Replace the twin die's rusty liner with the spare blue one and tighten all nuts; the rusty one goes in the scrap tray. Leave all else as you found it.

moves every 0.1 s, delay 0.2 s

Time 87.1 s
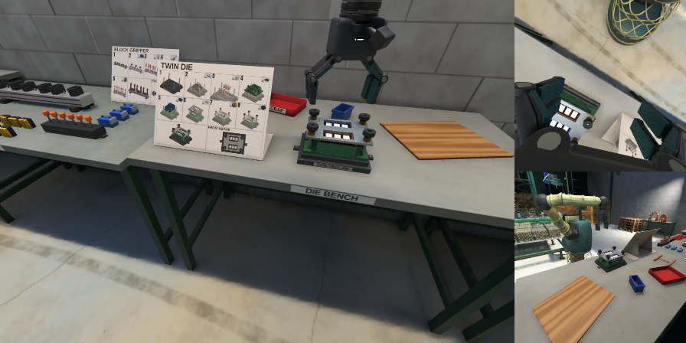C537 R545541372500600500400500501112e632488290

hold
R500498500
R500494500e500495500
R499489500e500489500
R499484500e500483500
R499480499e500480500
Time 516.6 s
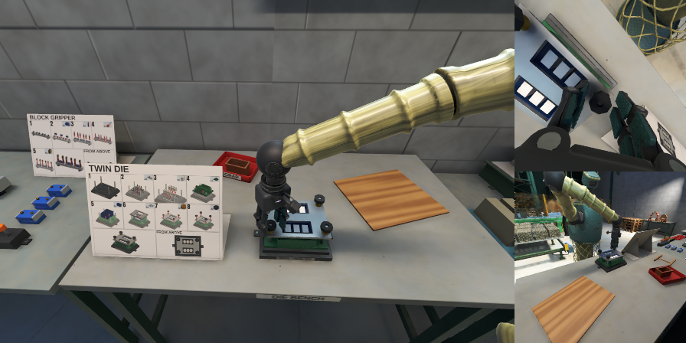C538 R510627360500600500410500457048e614514334

R502456493500500500519e512484481
R505452486e515481476
R507451480499500499521e516480473
R508452478e516482473
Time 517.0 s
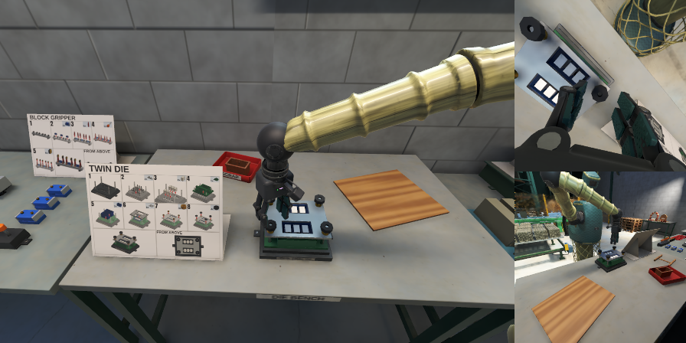C538 R511610357499600501410500457067e619507325

R506461481500500499512e513486477
R504474487
R502487493499500500500
R501495498
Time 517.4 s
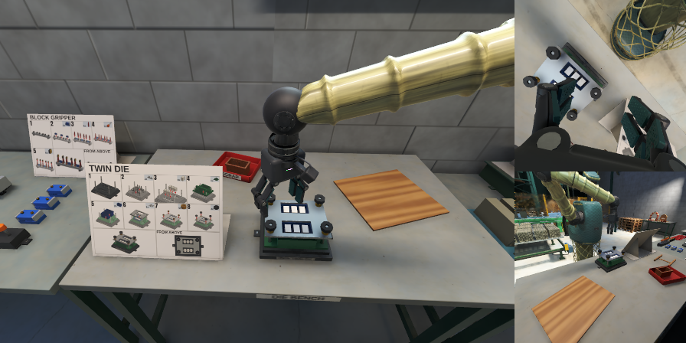C537 R514593349500600501410501457090e624501316

hold
hold
hold
hold
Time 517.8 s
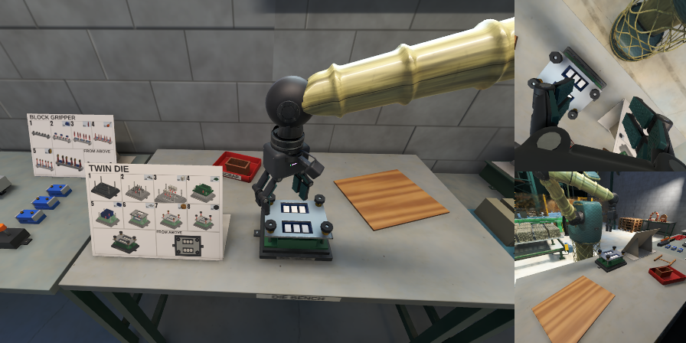C537 R515591348500600500410500457090e625501315

hold
hold
hold
hold
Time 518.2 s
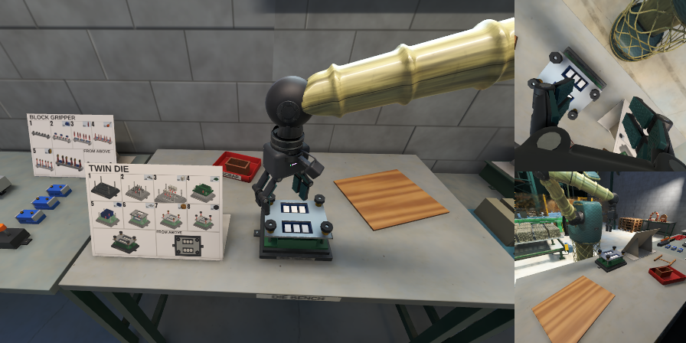C537 R515591348500600500410500457090e625501315

hold
hold
hold
hold
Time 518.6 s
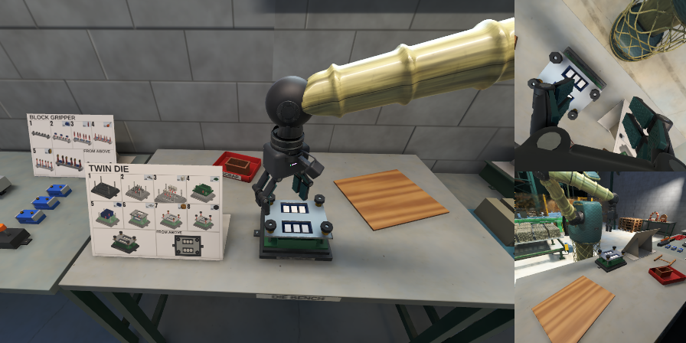C537 R515591348500600500410500457090e625501315

done
